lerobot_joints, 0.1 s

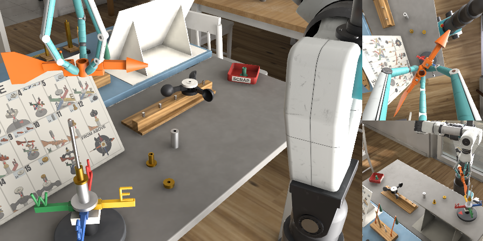R joints 123 6 -84 97 119 -95 -33, 456 147 1127, 0 -1 -100, -59 81 -1, 18, tips 0 -19 199, 12 8 198, -11 7 198. Torso joints 299. Base. Camera -71 625 1462, 45 -70 -55, -84 -54 0
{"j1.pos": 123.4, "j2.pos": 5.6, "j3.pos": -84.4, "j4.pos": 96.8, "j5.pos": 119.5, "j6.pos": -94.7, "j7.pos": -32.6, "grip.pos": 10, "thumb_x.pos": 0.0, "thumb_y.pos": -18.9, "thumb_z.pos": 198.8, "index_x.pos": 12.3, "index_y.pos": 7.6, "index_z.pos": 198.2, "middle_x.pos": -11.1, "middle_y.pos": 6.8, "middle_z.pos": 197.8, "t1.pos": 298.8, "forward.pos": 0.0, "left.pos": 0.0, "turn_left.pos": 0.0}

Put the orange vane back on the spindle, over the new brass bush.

{"j1.pos": 122.2, "j2.pos": -1.7, "j3.pos": -85.8, "j4.pos": 93.6, "j5.pos": 118.0, "j6.pos": -91.2, "j7.pos": -30.9, "grip.pos": 2, "thumb_x.pos": 1.0, "thumb_y.pos": -3.8, "thumb_z.pos": 193.9, "index_x.pos": 4.2, "index_y.pos": -6.0, "index_z.pos": 193.2, "middle_x.pos": -8.7, "middle_y.pos": -0.9, "middle_z.pos": 195.8, "t1.pos": 298.9, "forward.pos": 0.0, "left.pos": -0.1, "turn_left.pos": 0.0}
